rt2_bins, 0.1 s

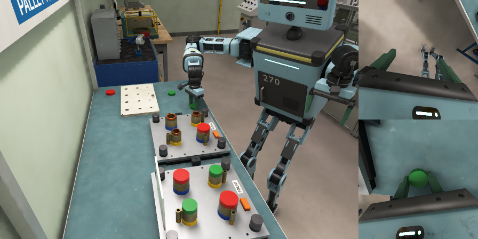R 373 -351 894, 0 0 -100, -15 -99 0, 46. L 373 294 1127, 0 0 -100, 0 -100 0, 110. Base. Camera 1248 476 1589, -57 -62 -55, -73 68 0

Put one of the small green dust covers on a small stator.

0 128 128 133 128 128 128 171 128 128 128 128 128 128 0 128 128 128
